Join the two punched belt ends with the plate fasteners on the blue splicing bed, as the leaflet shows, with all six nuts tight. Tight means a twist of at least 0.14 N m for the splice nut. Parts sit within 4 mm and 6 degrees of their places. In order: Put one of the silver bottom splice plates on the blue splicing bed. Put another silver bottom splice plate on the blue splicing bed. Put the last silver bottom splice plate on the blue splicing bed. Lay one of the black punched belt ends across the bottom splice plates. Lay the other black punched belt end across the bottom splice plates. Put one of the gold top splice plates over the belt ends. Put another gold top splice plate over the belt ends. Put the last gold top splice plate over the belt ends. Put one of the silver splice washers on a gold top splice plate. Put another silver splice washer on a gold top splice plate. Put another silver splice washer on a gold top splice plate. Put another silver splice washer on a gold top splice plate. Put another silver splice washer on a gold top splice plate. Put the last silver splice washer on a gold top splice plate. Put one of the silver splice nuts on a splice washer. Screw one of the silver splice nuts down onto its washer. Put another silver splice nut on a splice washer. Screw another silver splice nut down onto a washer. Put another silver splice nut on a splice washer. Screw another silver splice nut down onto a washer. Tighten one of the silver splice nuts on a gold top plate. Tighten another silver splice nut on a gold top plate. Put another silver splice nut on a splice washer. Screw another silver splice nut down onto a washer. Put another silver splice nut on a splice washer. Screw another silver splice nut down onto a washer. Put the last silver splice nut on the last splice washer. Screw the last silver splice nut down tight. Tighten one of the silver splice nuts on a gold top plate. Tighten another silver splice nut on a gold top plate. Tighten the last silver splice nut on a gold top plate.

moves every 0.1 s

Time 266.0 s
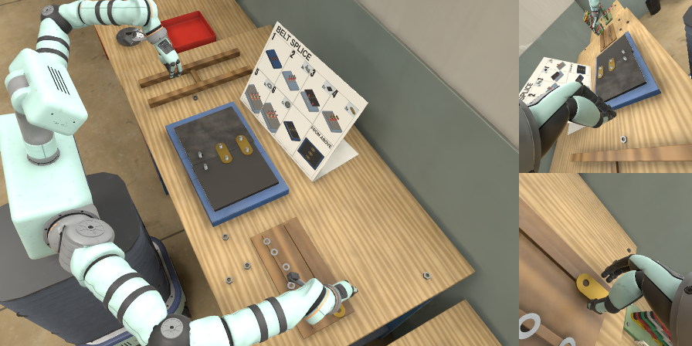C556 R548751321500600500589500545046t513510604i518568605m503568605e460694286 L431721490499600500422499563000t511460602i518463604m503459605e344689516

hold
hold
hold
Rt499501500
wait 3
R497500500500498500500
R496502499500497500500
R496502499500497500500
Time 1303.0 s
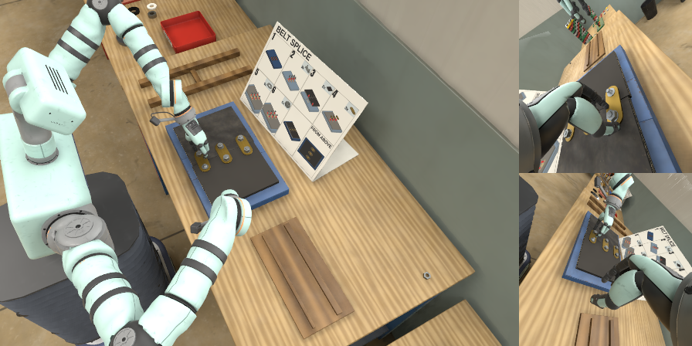C556 R482722366500600500497500600017t513519605i512560606m505536562e449679280 L455745431500600500426500567017t513481605i513439605m505463562e395661491

Li500500501
hold
Li500501501
Li500501500
hold
Li500501500
hold
Li500502500
L498500500500499500500i500502499
L498501500500497500500
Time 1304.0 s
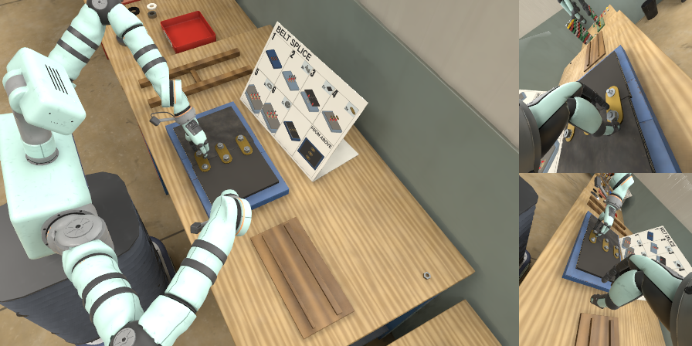C556 R482722366500600500497500600017t513519605i512560606m505536562e449679280 L455745431500600500425500567017t513481605i512440606m505463562e394661491

L498500500500497500500
L498500500
hold
hold
Lt500496500i500503500
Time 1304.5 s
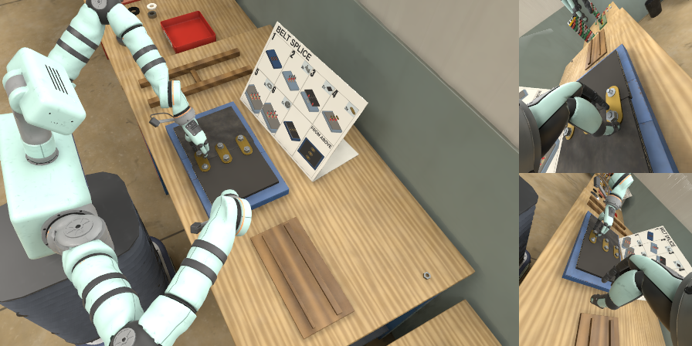C556 R482722366500600500497500600017t513519605i512560606m505536562e449679280 L455745431500600500424500565016t513481605i513441605m505463562e395660490

Lt500495500
Lt500495500i500504500
Lt500495500i500504500
Lt500501500i500504500
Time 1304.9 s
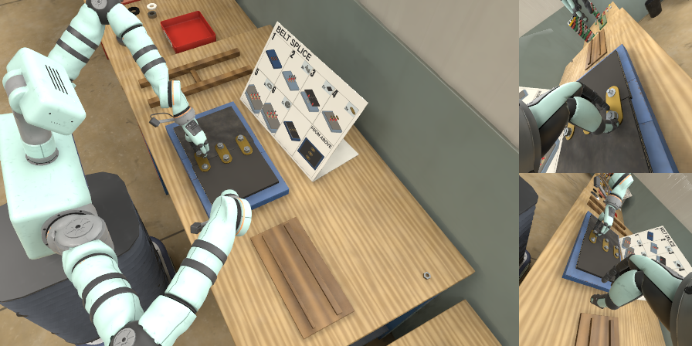C556 R482722366500600500497500600017t513519605i512560606m505536562e449679280 L455745431500600500424500565011t513477605i512443605m505463562e395660490

Lt500501500i500504500
L499500500500501500500i501505500
L498500500501504500500
L498500500501508500500i501505500
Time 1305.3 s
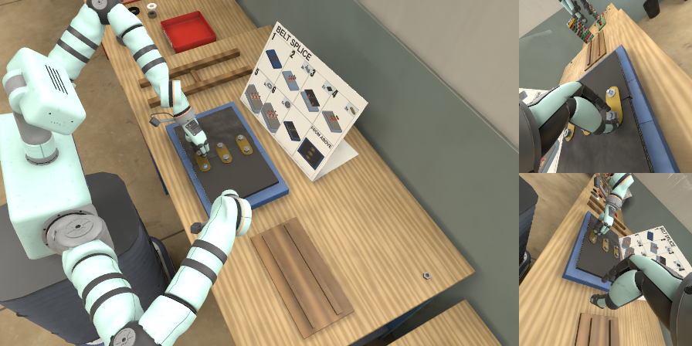C556 R482722366500600500497500600017t513519605i512560606m505536562e449679280 L455745431500600500425500567010t513478605i513447605m505463562e395660491

L498501501500509500500i500505500
L498501501500509500500i500505500
L498501501500509500500i501506500
L498502501500509500500t500498499i500504499
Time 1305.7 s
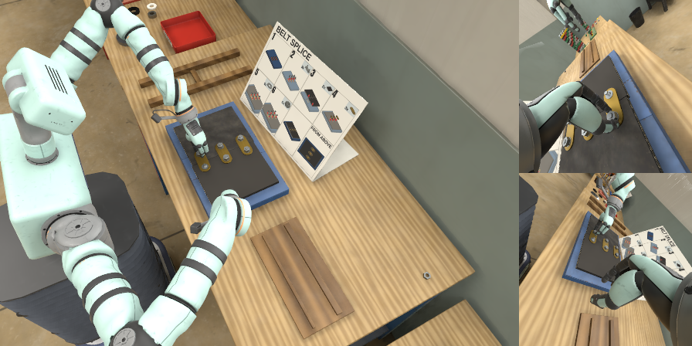C556 R482722366500600500497500600017t513519605i512560606m505536562e449679280 L455745431501600500435500576009t513478605i513450606m505463562e394667495

L498502501500508500500t500492498i501507497
L497502501500508500500t501487497i502512495m500500497
L497501501500507500500t501485496i503515494
L498501501500507500500
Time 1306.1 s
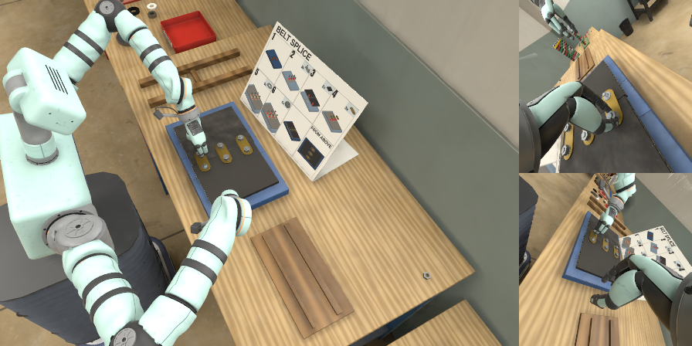C556 R482722366500600500497500600017t513519605i512560606m505536562e449679280 L455745431501600500444501583006t514475604i513450605m505463560e394672498

L498501500500507500500m500500497
L497501500500507500500t499489497
L498501500500507500500t498489497
L498501500500507501500t499490497m500500497
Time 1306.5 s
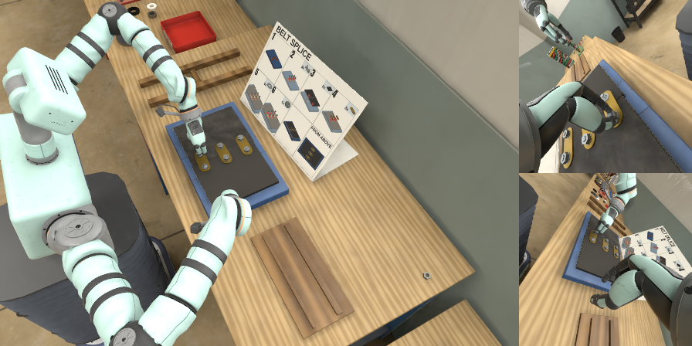C556 R482722366500600500497500600017t513519605i513560606m505536562e449679280 L455745431501600500453501588001t515472604i515453605m506463557e395676500

L498501500500508500500
L499501501500508500500
L498501501500507500500m500500498
L498501501500506500500m500500498e504505499
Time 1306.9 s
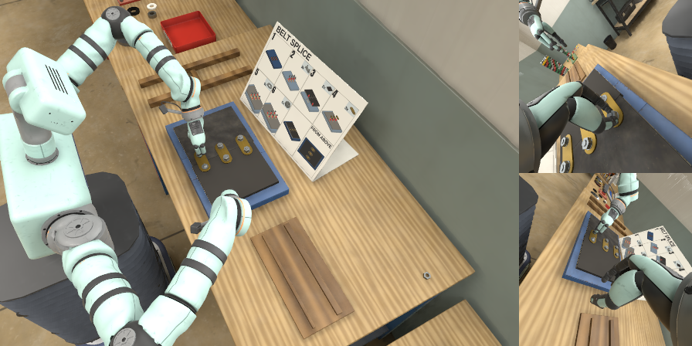C556 R482722366500600500497500600017t513519605i513560606m506536562e449679280 L455745431501600500463500593002t515472604i515453605m506463555e396680500

L498501501500507500500m500500498
L498501501500507500500i501513495m499500498
L498501501500506500500
L498501501500506500500
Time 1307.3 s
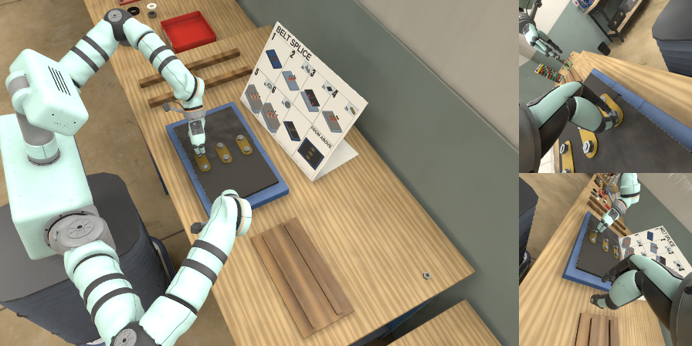C556 R482722366500600500497500600017t513519605i513560606m505536562e449679280 L455745431500600500472500596001t515472604i514453605m506462553e397681500

L499501500500506500500
L499501500500506500500t499489497
L499501500500506500500
L498501501500506500500
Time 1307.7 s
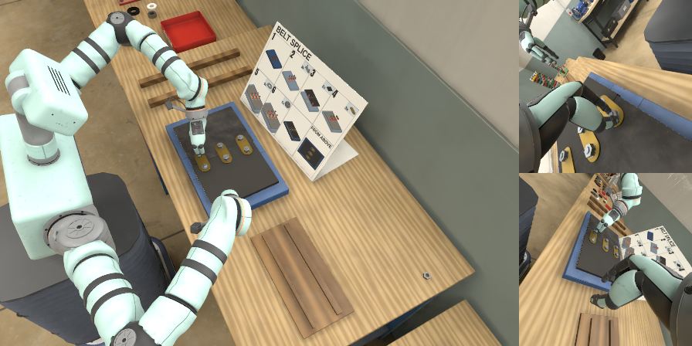C556 R482722366500600500497500600017t513519605i513560606m505536562e449679280 L455745431501600500481501598002t516473604i514454605m505462553e398683500

L498501501501506500500i502512495
L498501501501505500500t498488496i502513495
hold
hold
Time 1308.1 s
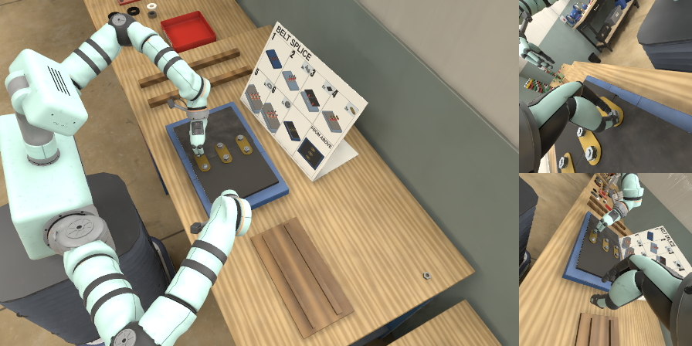C556 R482722366500600500497500600017t513519605i513560606m505536562e449679280 L455745431501600500488500599001t516472604i514453605m505462553e399684499

hold
hold
hold
hold
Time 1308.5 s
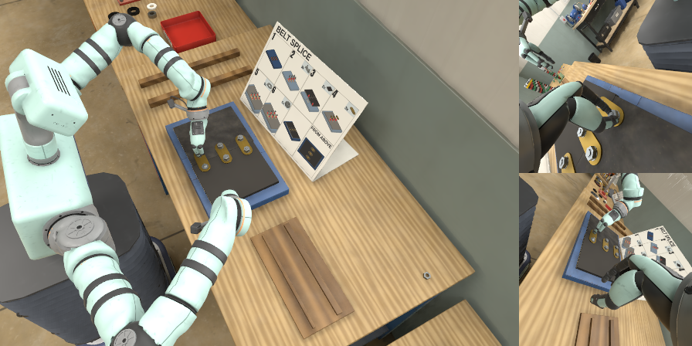C556 R482722366500600500497500600017t513519605i513560606m505536562e449679280 L455745431501600500488500599001t516472604i514454605m506462553e399684499

Lt499492498i502510497
Lt499498499i500501499m500500501
L498501501t499502500i499496500m500501503
Lt498505500i499493500m500501504
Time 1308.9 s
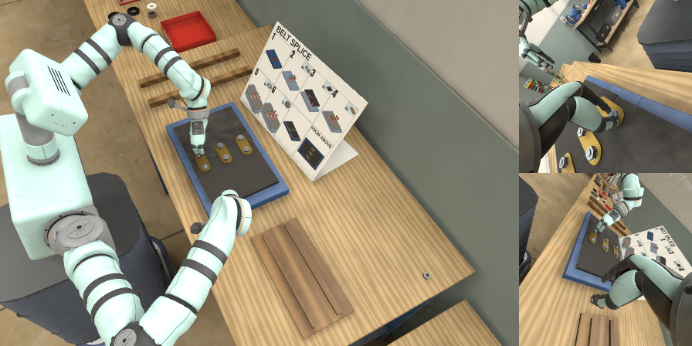C556 R482722366500600500497500600017t513519605i513560606m506536562e449679280 L455745431500600500488500599005t516474604i513451606m506462555e399684499

Lt497506500i499492500m499501504
Lt498508500i500488499m500501504
Lt499505500i500487500m500500504
Lt499502500i500488500m500500503
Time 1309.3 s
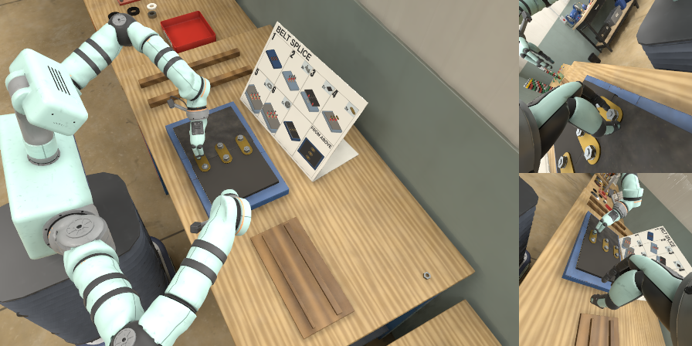C556 R482722366500600500497500600017t513519605i512560606m505536562e449679280 L454745431500600500488500599015t514481604i513442604m505464560e399685499

Li499491500m500500502
Li499494501
R500499500500501500500 L499499500m500500501
R504499500500503500500 L499496500i500498501
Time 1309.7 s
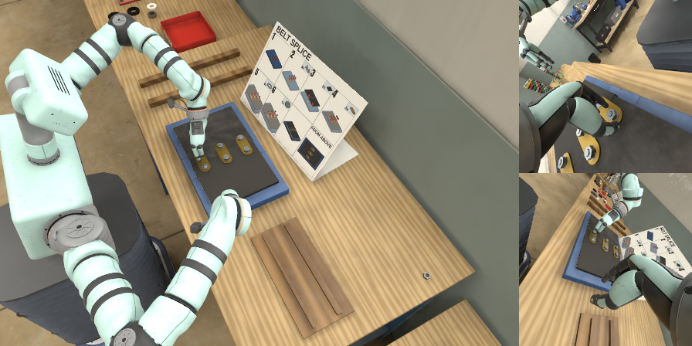C556 R482722366500600500497500600017t513519605i512560606m505536562e449679280 L454745431500600500488500599019t513481604i513436605m505464562e399685499

R509500499500506500500 L499493500
R513501499500510500500 L500490500i500503500
R515502498500512500500 L499487500i500505500
R519502497500514499500 L497485502500499500500
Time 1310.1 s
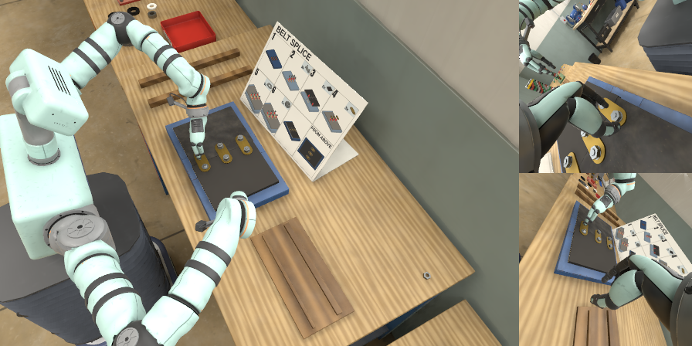C556 R487723365499600500509500600017t513519605i512560606m505536562e449680280 L455742431500600500488500599019t513481604i512436605m505463562e399683499

R522502497500516499500 L496485505500498500500
R523503497500517500500 L494486509499496500500
R525505497499518500500 L491487513499495500500e485490507
R526505498499518499500 L489490517500493500500e482491509
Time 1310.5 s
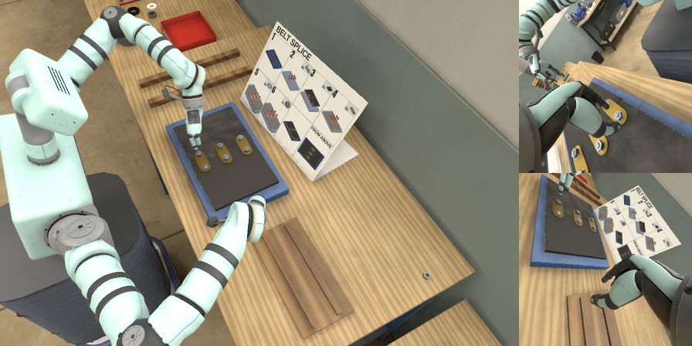C556 R499726364499600500536500593017t513519605i512560606m505536562e451680281 L452736435500600500482500598017t513481604i513439605m505463562e393679502

R525504498500518499500 L488492519500491500500e480494511
R525504497500518499500 L488494520500491500500
R525502497500518498500 L488491521500491500500
R525504497500518499500 L486493521500491501500
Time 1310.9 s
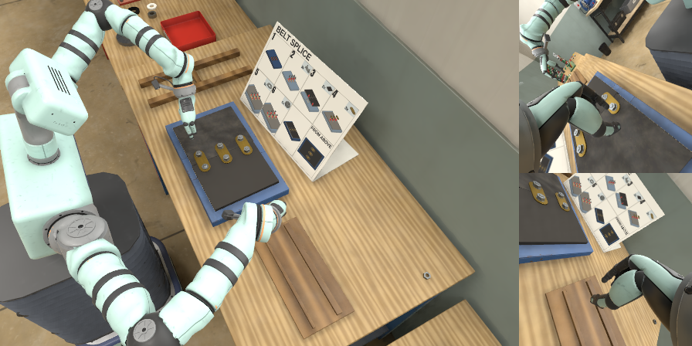C556 R511728362499600500560500580017t513519605i512560606m505536562e455682284 L447733443501600500469500595017t513481604i513439605m505463562e383676507

R525503497500518499500 L485493520500491500500
R525503497500518499500 L486493520500491500500
R525503496499518499500 L487493520500491501500
R525503496499518499500 L486493520500491501500
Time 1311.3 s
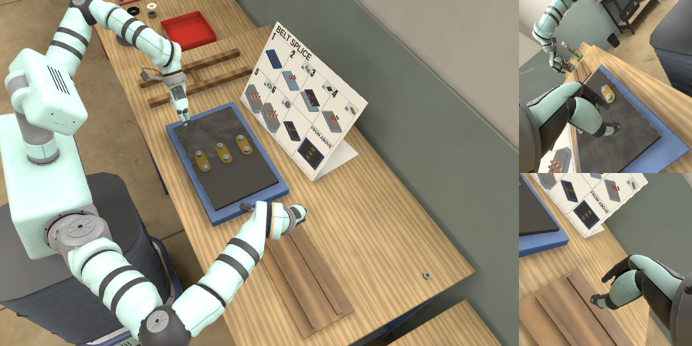C556 R522730361499600500579501561017t513519605i512560606m505536562e459683288 L442730452501600500456501590017t513481604i513439605m505463562e371675510

R526503497500518499500e513501515 L486492520500491500500
R525503497500519499500 L486492520500491500500
R524503498499518499500 L487493521500490500500e476497502
R524504498499518499500 L487493521500490500500
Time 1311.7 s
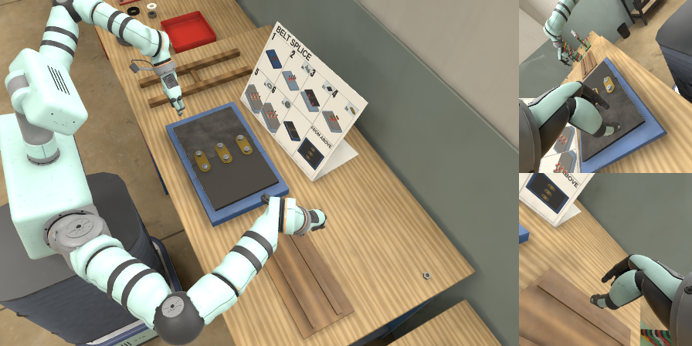C556 R534733360499600500593501537017t513519605i512560606m505536562e465684294 L436727462501600500443501582017t513481604i513439605m505463562e358674512

R525504497500518499500 L486493520500491501500
R525505497500518499500 L486493519500492501500
R526503497500518499500 L487493518500492500500
R526503497499518499500 L488493516501492500500
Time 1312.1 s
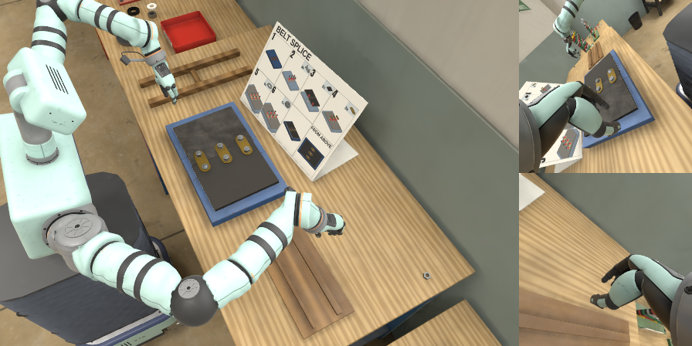C556 R544735359499600500599501513017t513519605i512560606m505536562e470685303 L431725469501600499433501575017t513481604i513439605m505463562e347675512

R525504497499518499500 L489494515501492501500
R524504496500518499500 L490495513500493501500
R523503496500517499500 L491495512500495500500
R520502497499515499500 L493495511500496500500
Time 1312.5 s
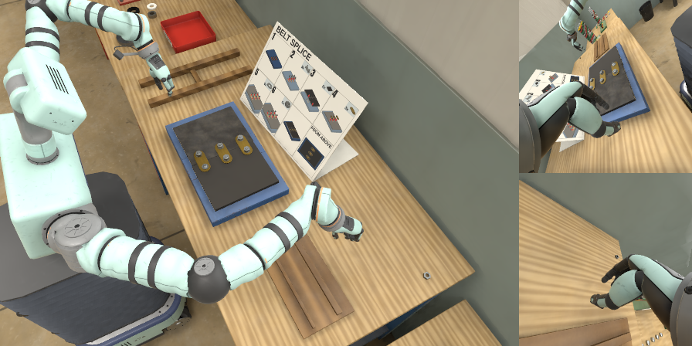C556 R557737357499600500599501483017t513519605i512560606m505536562e476688314 L426723476500600500425500566017t513481604i513439605m505463562e339676511

R516502498499512499500 L494496509500496500500
R513502498500510499500 L495497507500496500500
R510501498500508499500 L495497505
R505500498 L497497502500499500500
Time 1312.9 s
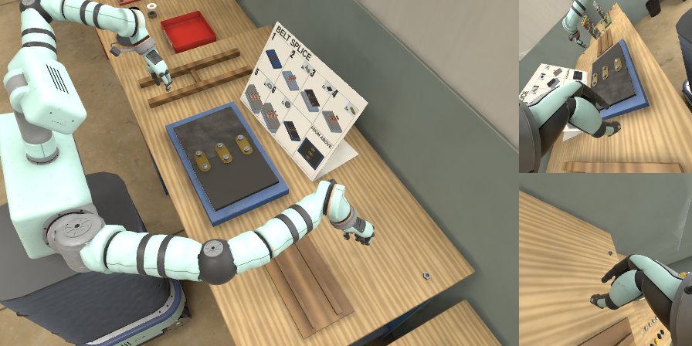C556 R564739356499600500595501468017t513519605i512560606m505536562e478691323 L424722480500600500422501562017t513481604i513439605m505463562e335676511

R501499499
hold
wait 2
L499499500
B500497501
